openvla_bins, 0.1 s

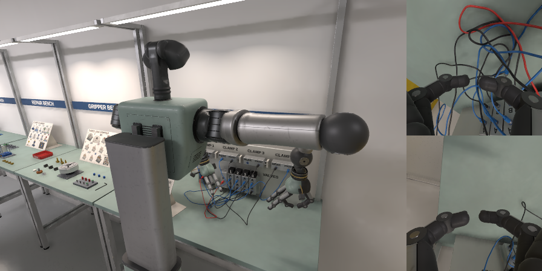R 376 294 901, 6 92 38, -99 0 16, 12, tips 0 -16 129, 23 102 129, 0 14 131, -23 103 129. L 57 292 1212, 33 94 7, -15 -2 99, 11, tips 0 15 129, 23 -103 129, 0 -14 131, -23 -103 129. Base. Camera 793, -5 -95 -31

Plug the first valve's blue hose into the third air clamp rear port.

128 128 128 128 128 128 23 128 128 128 128 128 128 128 128 128 128 128 128 117 133 133 133 140 132 21 128 128 128 128 128 128 128 128 128 128 128 128 128 128 128
